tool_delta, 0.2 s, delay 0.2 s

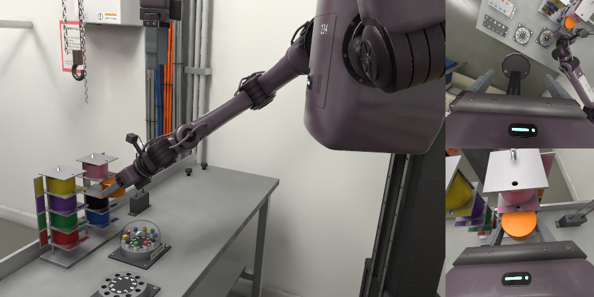R -288 453 1041, -70 65 30, 40 0 92, 65. L -124 60 770, 0 100 0, 1 0 100, 110. Base. Camera 1424, 2 29 96, 100 -6 0

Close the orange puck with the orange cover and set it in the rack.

R516500524500501500511 L501500500500500500500 B500500500
